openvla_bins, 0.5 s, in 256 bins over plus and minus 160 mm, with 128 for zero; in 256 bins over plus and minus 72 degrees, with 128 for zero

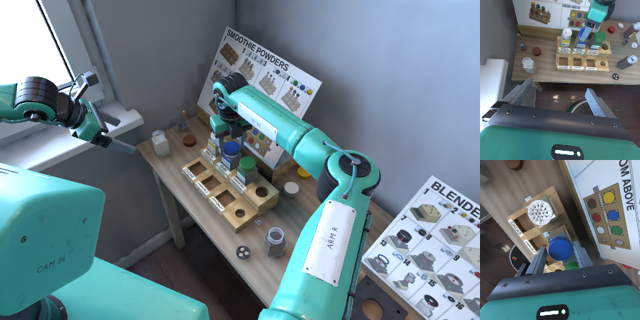R -27 -41 935, -2 66 75, 92 -27 27, 54. L -305 -64 791, 51 28 81, 53 64 -55, 110. Base. Camera 1624, 2 -66 -75

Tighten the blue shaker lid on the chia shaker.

129 128 128 128 128 128 107 128 128 128 128 128 128 255 128 128 128
